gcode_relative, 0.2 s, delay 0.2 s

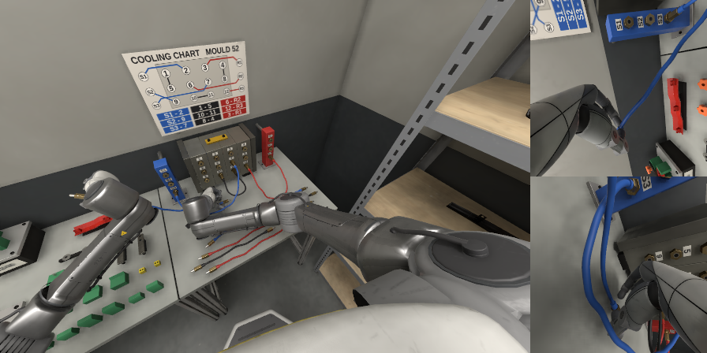R 661 15 18, 13 -56 -82, 98 19 3, 12, tips 16 31 122, 18 71 124, 7 47 80, -11 43 71. L 613 383 274, 17 87 -47, -98 19 0, 0, tips 18 -39 123, 19 -61 124, 7 -48 69, -11 -46 61. Base. Camera 132 -23 712, 65 -22 -73, -32 -95 0

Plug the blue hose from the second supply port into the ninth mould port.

T1 G91 G1 X-0.4 Y-0.5 Z-3.6
T2 G91 G1 X0.0 Y0.0 Z0.0 A0.0 B0.0 C0.0 S0.1
